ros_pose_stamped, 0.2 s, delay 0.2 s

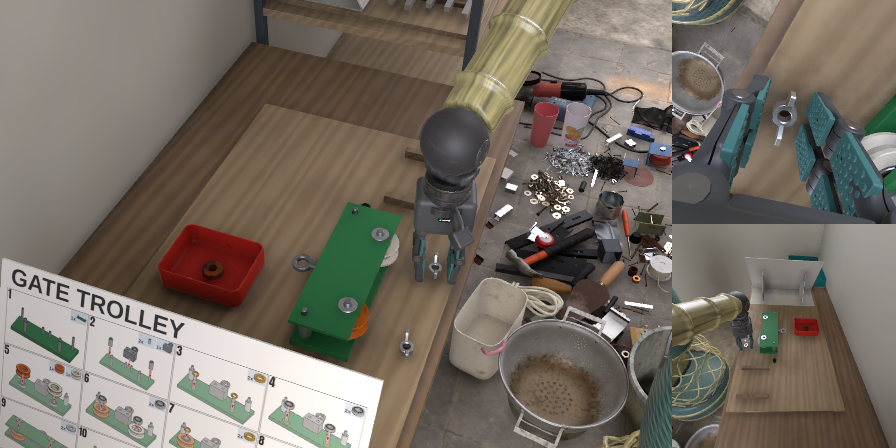R 526 -21 34, -1 0 -100, 91 42 -1, 34. Camera 287 699 875, 35 -61 -72, -86 -50 1
pose: {position: {x: 0.5265, y: -0.0205, z: 0.0336}, orientation: {x: -0.539, y: -0.842, z: 0.002, w: 0.003}}
gripper: {position: 0.0340}

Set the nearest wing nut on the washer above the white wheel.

pose: {position: {x: 0.5267, y: -0.0206, z: 0.0330}, orientation: {x: -0.539, y: -0.842, z: 0.001, w: 0.002}}
gripper: {position: 0.0000}
